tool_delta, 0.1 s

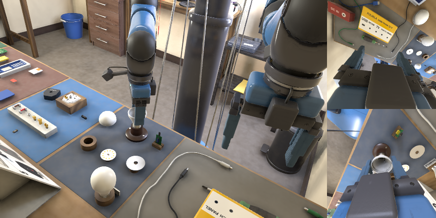R -35 485 611, -1 100 0, 21 1 -98, 57. L 184 288 298, 0 100 0, -95 0 30, 94. Base. Camera 570, 5 60 80, 100 -9 0

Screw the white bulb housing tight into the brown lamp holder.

R502500500498501554494 L500499500500500500500 B500500500
